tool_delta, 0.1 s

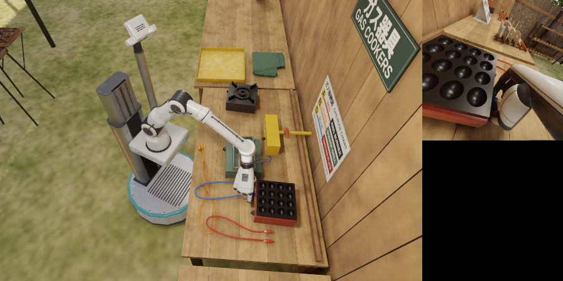R 199 1360 642, 23 97 -5, -31 2 -95, 2, tips 18 48 154, 26 78 157, 9 64 89, -14 61 79, -32 59 72. Base. Camera 2212, -2 80 60, 100 2 0

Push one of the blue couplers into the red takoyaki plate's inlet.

R503500499500500500498t509519492i504481488r500500500l501500500 B500500500
